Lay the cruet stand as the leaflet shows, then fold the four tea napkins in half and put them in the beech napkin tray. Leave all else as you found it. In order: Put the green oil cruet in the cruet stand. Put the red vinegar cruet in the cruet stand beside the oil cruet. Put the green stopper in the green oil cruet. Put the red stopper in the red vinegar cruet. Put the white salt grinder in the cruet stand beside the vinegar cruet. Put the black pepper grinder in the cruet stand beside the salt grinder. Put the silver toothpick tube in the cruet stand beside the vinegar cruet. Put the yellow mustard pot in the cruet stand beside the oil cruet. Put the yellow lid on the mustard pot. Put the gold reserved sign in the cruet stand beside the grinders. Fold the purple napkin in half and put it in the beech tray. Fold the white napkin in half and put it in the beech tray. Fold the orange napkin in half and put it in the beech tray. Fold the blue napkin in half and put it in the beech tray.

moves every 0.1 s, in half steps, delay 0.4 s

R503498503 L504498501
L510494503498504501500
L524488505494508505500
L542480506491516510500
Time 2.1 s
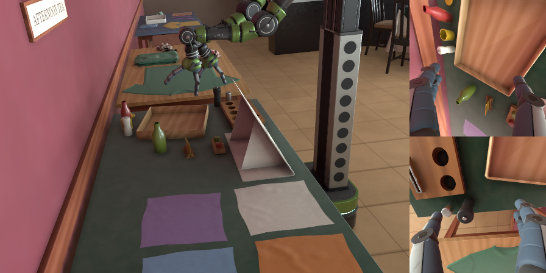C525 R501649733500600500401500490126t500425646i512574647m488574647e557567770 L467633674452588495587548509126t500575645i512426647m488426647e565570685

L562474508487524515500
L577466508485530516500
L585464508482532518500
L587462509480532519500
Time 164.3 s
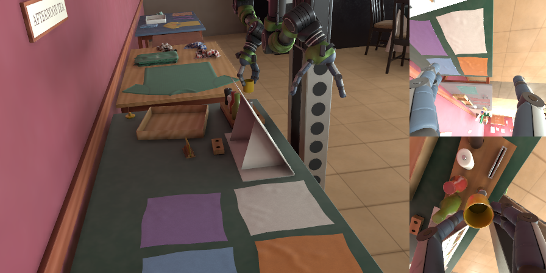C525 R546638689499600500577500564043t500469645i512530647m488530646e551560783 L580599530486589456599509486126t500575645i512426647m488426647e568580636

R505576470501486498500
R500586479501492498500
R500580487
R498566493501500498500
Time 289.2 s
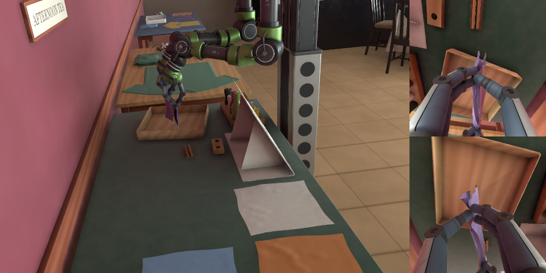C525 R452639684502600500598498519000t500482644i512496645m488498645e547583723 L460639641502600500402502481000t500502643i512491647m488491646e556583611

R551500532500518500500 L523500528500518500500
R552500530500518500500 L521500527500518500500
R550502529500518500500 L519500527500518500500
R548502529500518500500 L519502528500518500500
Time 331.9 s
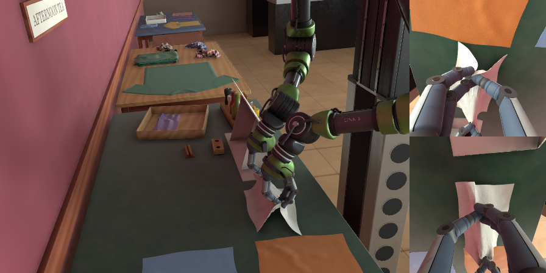C525 R536661519502600500599498511000t500500642i512502647m488509643e583579597 L541661479501600500401501489000t500498643i512486644m488496648e622570436

R471452500 L465452498
R467454499 L463454497499502502500
R465460498502502501500 L461458499
R461464499 L460464501498502499500
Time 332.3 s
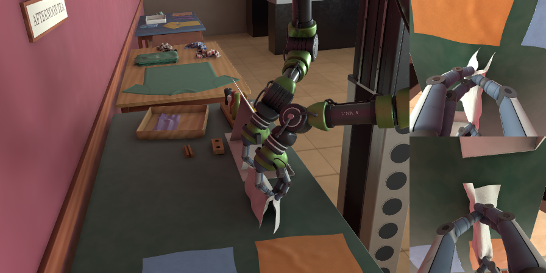C525 R531653518503600500600497510000t500500642i512502647m488509643e584579596 L536653478502600501400502491000t500498643i512486644m488496648e625571440

R458468502500504500500 L456468502498504499500
R455470505 L451470504
R452474509 L448474506
R449478510 L445478509
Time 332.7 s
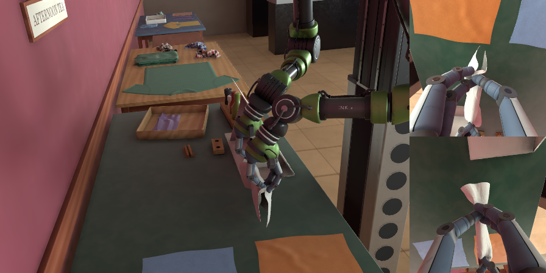C525 R526646518503600500600497508000t500500642i512502647m488509643e585580593 L530646478501600500400501492000t500498643i512486644m488496648e624572445

R449484512 L447484511
R448488514 L449490512
R447492516501500502500 L447492516
R447494518 L449494518
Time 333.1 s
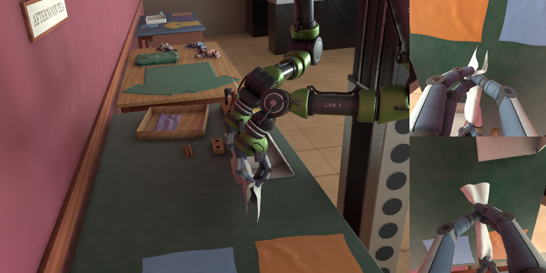C525 R518641518503600500600497506000t500500642i512502647m488509643e585581588 L521641478501600500400501494000t500498643i512486644m488496648e618576450

R450496521 L448494520
R450496523 L450496523
R451496525 L449496525
R450498527 L452498528
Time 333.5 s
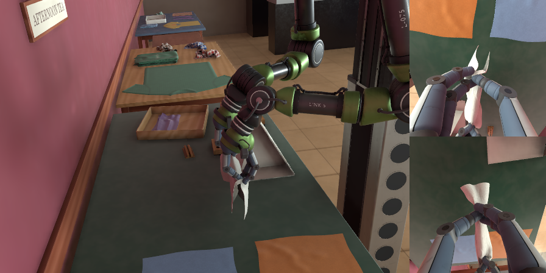C525 R510640520503600500600497507000t500500642i512502647m488509643e585581585 L513640480501600500400501493000t500498643i512486644m488496648e612578453

R454498528 L452498528502500501500
R454498530 L454498530
R458498529 L458498529
R465500527 L465498527
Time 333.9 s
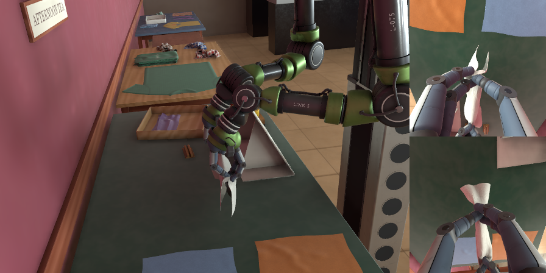C525 R501639524502600500600498506000t500500642i512502647m488509643e583582581 L504639484502600500400501494000t500498643i512486644m488496648e602581456

R475500520 L475498520
R486498513
hold
hold
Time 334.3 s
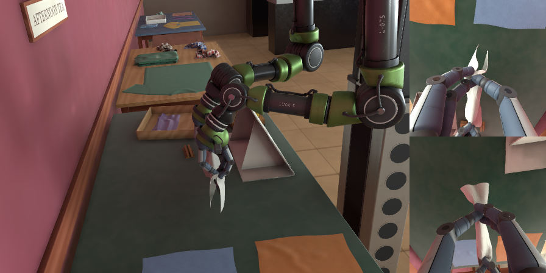C525 R494639528502600500600498506000t500500642i512502647m488509643e582582579 L497639488501600500400502494000t500498643i512486644m488496648e596582458

hold
hold
hold
L500500500
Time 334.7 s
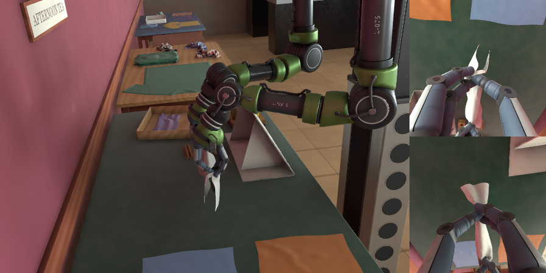C525 R491639530502600500600498506000t500500642i512502647m488509643e581582577 L495639490501600500400501494000t500498643i512486644m488496648e592582459

hold
hold
L502498499
hold
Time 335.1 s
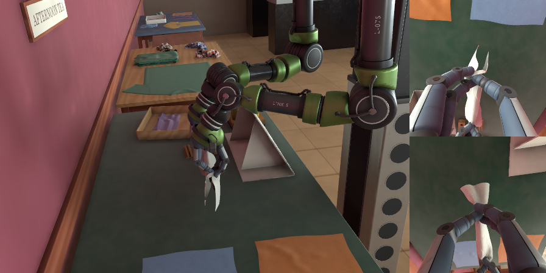C525 R491639530502600500600498506000t500500642i512502647m488509643e581582577 L495639490501600500400501494000t500498643i512486644m488496648e592582459

hold
hold
hold
hold
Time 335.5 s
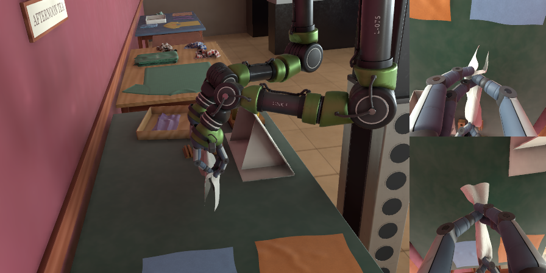C525 R492639530502600500600498506000t500500642i512502647m488509643e581582577 L494639490501600500400501494000t500498643i512486644m488496648e592582459

hold
hold
hold
B500497500
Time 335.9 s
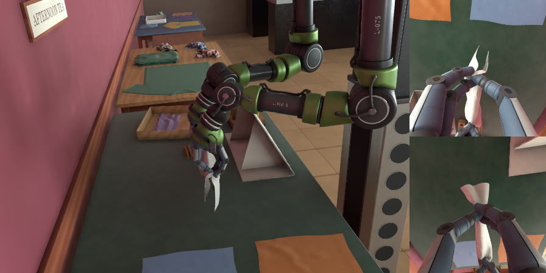C525 R492639530502600500600498506000t500500642i512502647m488509643e581582577 L495639490501600500400501494000t500498643i512486644m488496648e592582459

B501491500
B502483500
B502476500
B503469500
B504462500
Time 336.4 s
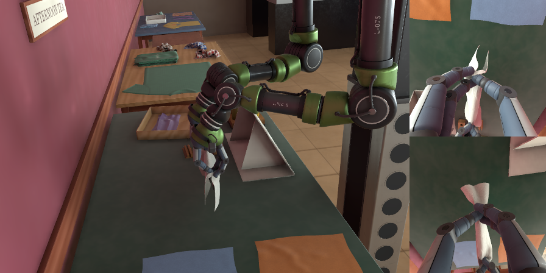C525 R492639530502600500600498506000t500500642i512502647m488509643e581582578 L495639490501600501400501494000t500498643i512486644m488496648e592582460

B504456501
B504451501
B505446501
B506442500
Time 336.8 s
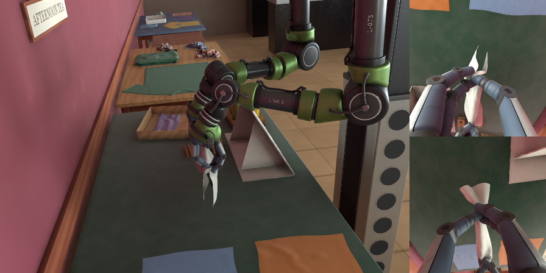C525 R489639541502600501600498506000t500500642i512502647m488509643e579582591 L492639501501600501400501494000t500498643i512486644m488496648e589582473

B506438500
B506434500
B507431501
B507429501
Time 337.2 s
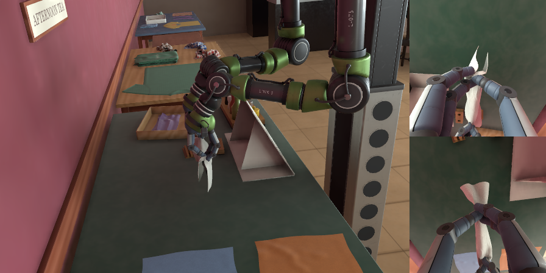C525 R486639558502600501600498507000t500500642i512502647m488509643e575582606 L489639518501600501400501493000t500498643i512486644m488496648e587582488

B507427500
B507426500
B507427501
B507428501
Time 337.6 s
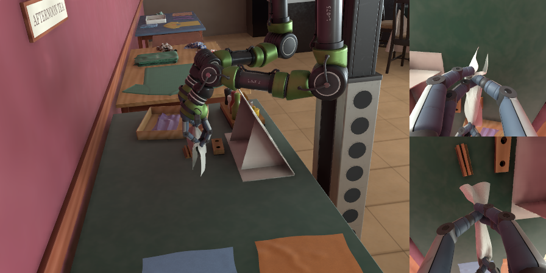C525 R481639584502600501600498507000t500500642i512502647m488509643e570582632 L484639544501600501400501493000t500498643i512486644m488496648e581582514

B506429500
B506431500
L502500499 B506435501
B506438501
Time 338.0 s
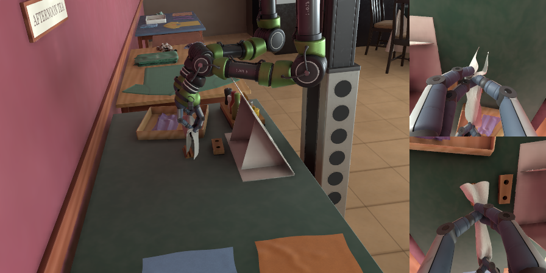C525 R474639618502600500600498507000t500500642i512502647m488509643e563582669 L477639577501600500400501493000t500498643i512486644m488496648e574582551

B506442500
B505447500
B505452500
B504458501
